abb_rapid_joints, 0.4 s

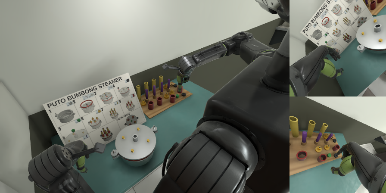R joints 88 52 -100 123 51 -100 121, 438 -261 959, -1 1 -100, 64 -77 -1, 33, tips 15 13 124, 15 80 125, 6 44 74, -10 40 66, -21 39 59. L joints 7 28 31 126 52 -108 -19, 370 366 971, 0 0 -100, -93 36 0, 36, tips 15 -21 124, 24 -72 125, 7 -72 125, -10 -40 66, -21 -39 60. Torso joints 459. Base. Camera 11 356 1470, 61 -49 -62, -66 -75 -6
T_ROB_R: MoveAbsJ [87.7,52.5,-100.1,123.0,51.4,-100.3,121.4], vmax, fine, tool0;
T_ROB_R: g_MoveTo 33.2;
T_ROB_R: Set_thumb [15.4,13.5,124.2];
T_ROB_R: Set_index [15.2,79.7,125.1];
T_ROB_R: Set_middle [6.4,43.6,74.1];
T_ROB_R: Set_ring [-9.9,40.1,65.6];
T_ROB_R: Set_little [-21.3,39.1,59.1];
T_ROB_L: MoveAbsJ [6.6,27.7,31.4,126.0,51.9,-108.4,-18.9], vmax, fine, tool0;
T_ROB_L: g_MoveTo 35.9;
T_ROB_L: Set_thumb [14.8,-21.3,124.0];
T_ROB_L: Set_index [24.0,-72.3,124.7];
T_ROB_L: Set_middle [6.7,-72.0,125.0];
T_ROB_L: Set_ring [-9.7,-40.5,66.1];
T_ROB_L: Set_little [-20.9,-38.8,60.0];
Set_torso [459.4];
Set_base [0.0,0.0,0.0];

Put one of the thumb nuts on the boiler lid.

T_ROB_R: MoveAbsJ [81.1,55.5,-101.4,112.5,48.2,-96.9,126.6], vmax, fine, tool0;
T_ROB_R: g_MoveTo 25.1;
T_ROB_R: Set_thumb [15.4,17.3,124.0];
T_ROB_R: Set_index [15.2,76.0,125.0];
T_ROB_R: Set_middle [6.4,43.7,74.4];
T_ROB_R: Set_ring [-9.9,40.1,65.9];
T_ROB_R: Set_little [-21.1,39.1,59.3];
T_ROB_L: MoveAbsJ [5.9,27.3,31.3,125.9,51.5,-107.6,-19.5], vmax, fine, tool0;
T_ROB_L: g_MoveTo 35.6;
T_ROB_L: Set_thumb [15.0,-20.9,123.9];
T_ROB_L: Set_ring [-9.7,-40.5,66.2];
T_ROB_L: Set_little [-20.7,-38.8,60.0];
Set_torso [464.5];
Set_base [-0.2,-0.2,0.0];
